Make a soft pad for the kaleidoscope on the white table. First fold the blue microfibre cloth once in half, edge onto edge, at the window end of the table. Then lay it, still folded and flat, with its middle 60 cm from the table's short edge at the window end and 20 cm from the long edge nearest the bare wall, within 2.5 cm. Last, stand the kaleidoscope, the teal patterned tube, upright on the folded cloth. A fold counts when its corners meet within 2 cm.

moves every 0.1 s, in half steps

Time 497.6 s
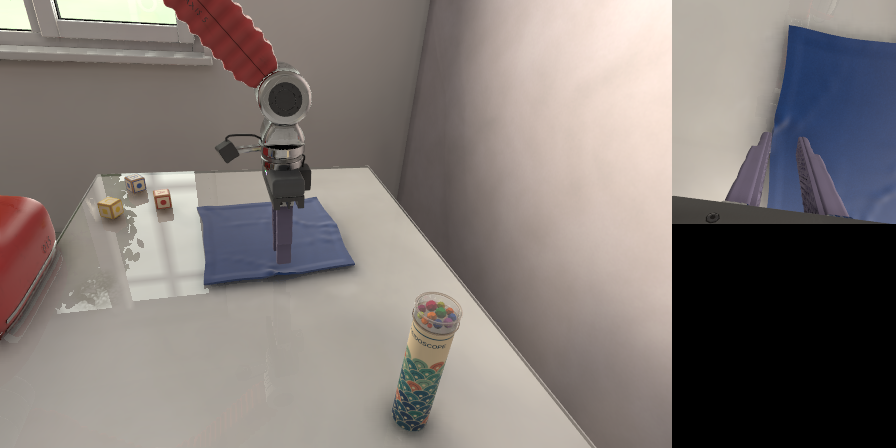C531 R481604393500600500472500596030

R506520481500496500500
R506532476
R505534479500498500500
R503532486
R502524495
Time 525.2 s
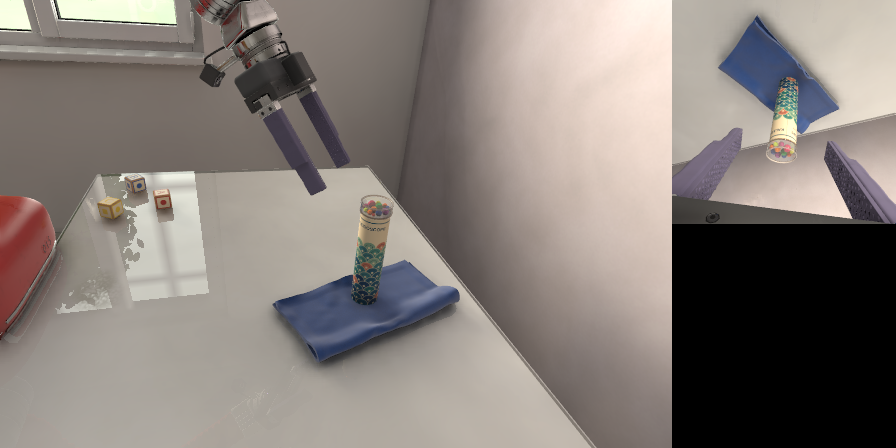C531 R501559382554582481534500594098

hold
R498498501
hold
hold
hold
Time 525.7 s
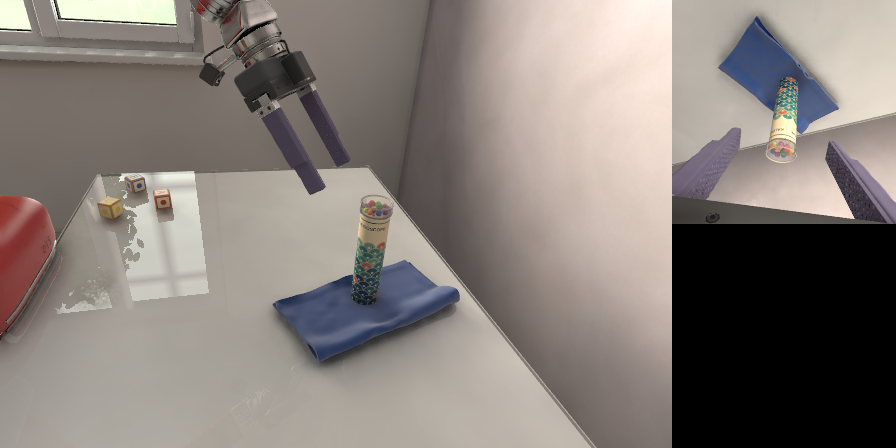C531 R501558382554582480534500594101

hold
hold
hold
hold
hold
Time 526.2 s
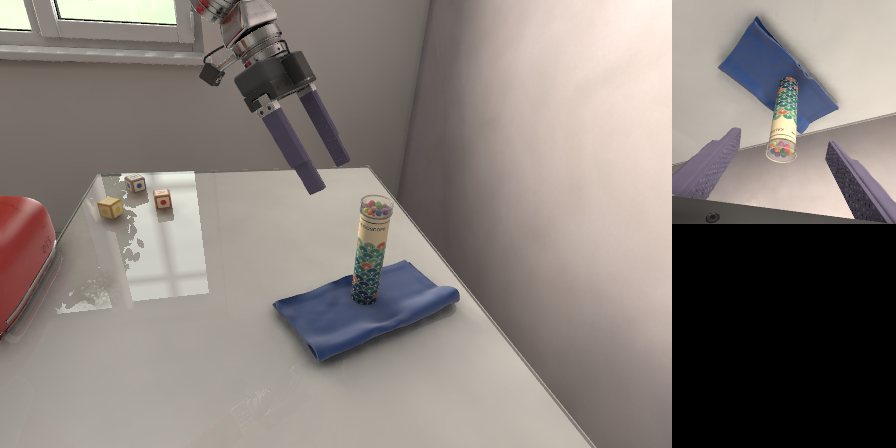C531 R501558382554582481534500594101

done
